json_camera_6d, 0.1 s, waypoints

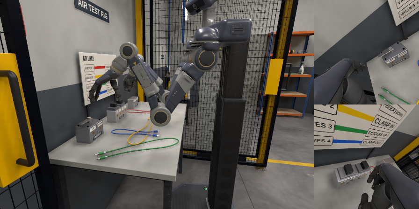R -209 -88 1132, -12 97 19, -47 -22 86, 15, tips 17 25 106, 17 68 108, 6 43 74, -10 40 66, -21 39 60. L -224 -23 746, 0 97 26, 100 2 -9, 96, tips 15 12 123, 21 -106 124, 4 -106 125, -13 -107 122, -28 -104 102. Base. Camera 430, 0 -97 -26
{"right": {"position": [-0.209, -0.088, 1.132], "rotation": [-0.878, -0.010, -0.479, -0.465, -0.224, 0.856], "gripper": 0.015, "thumb": [0.017, 0.025, 0.106], "index": [0.017, 0.068, 0.108], "middle": [0.006, 0.043, 0.074], "ring": [-0.010, 0.040, 0.066], "little": [-0.021, 0.039, 0.060]}, "left": {"position": [-0.224, -0.023, 0.746], "rotation": [0.089, -0.254, 0.963, 0.996, 0.020, -0.087], "gripper": 0.096, "thumb": [0.015, 0.012, 0.123], "index": [0.021, -0.106, 0.124], "middle": [0.004, -0.106, 0.125], "ring": [-0.013, -0.107, 0.122], "little": [-0.028, -0.104, 0.102]}, "base": [0.000, 0.000, 0.000]}

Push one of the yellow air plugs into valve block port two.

{"right": {"position": [-0.199, -0.079, 1.134], "rotation": [-0.932, -0.054, -0.358, -0.336, -0.239, 0.911], "gripper": 0.011, "thumb": [0.017, 0.029, 0.104], "index": [0.018, 0.060, 0.104], "middle": [0.006, 0.043, 0.072], "ring": [-0.010, 0.041, 0.064], "little": [-0.021, 0.039, 0.058]}, "left": {"position": [-0.224, -0.023, 0.745], "rotation": [0.089, -0.254, 0.963, 0.996, 0.021, -0.087], "gripper": 0.096, "thumb": [0.015, 0.012, 0.123], "index": [0.021, -0.106, 0.124], "middle": [0.004, -0.106, 0.125], "ring": [-0.013, -0.107, 0.122], "little": [-0.028, -0.104, 0.102]}, "base": [0.001, 0.000, 0.000]}
